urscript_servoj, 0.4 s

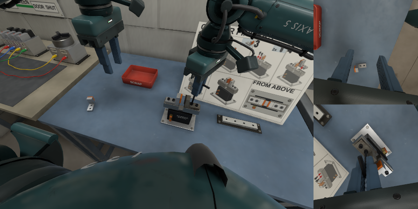R joints 98 18 -81 101 -80 100 -156, 397 -12 1022, 0 0 -100, -87 49 0, 5. L joints 117 57 -90 116 -66 104 -28, 367 231 1084, 0 0 -100, -100 0 0, 42. Torso joints 356. Base. Head 17 50. Camera 103 23 1279, 62 19 -76, 29 -96 0
servoj([1.7062, 0.3092, -1.4066, 1.7577, -1.4044, 1.7423, -2.7275]) # right
rq_move(244) # right
servoj([2.0397, 0.9950, -1.5682, 2.0300, -1.1558, 1.8090, -0.4883]) # left
rq_move(159) # left
set_torso([0.356])
set_base([0.000, 0.000, 0.0000])
set_head([0.2965, 0.8704])

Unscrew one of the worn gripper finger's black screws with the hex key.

servoj([1.7529, 0.3085, -1.4328, 1.7516, -1.3647, 1.7233, -2.3321]) # right
rq_move(255) # right
servoj([2.0425, 0.9941, -1.5669, 2.0279, -1.1531, 1.8117, -0.4884]) # left
set_torso([0.355])
set_base([0.000, 0.000, -0.0001])
